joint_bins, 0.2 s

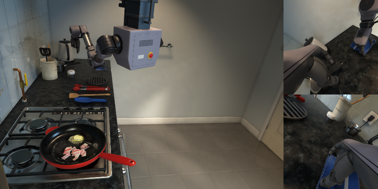R joints 50 -8 51 30 -92 -66, 636 -96 12, -8 -1 -100, 23 97 -3, 52, tips 15 0 124, 24 89 125, 5 44 74, -11 40 66, -27 38 60. L joints 48 -15 89 1 -103 -18, 637 126 210, 0 0 -100, -89 45 0, 25, tips 15 -19 124, 23 -74 126, 5 -43 74, -11 -40 66, -27 -38 59. Torso joints 656. Base. Camera -1028 930 695, 64 -64 -43, -67 -74 10

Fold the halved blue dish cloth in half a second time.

129 128 130 128 125 130 122 129 130 128 127 124 129 128 128 128 128 128 128 128 128 128 128 128 128 128 128 128 67 128 128 128 128 128 128 128 128 128 128 128 128 128 128 128 128 128 128 128
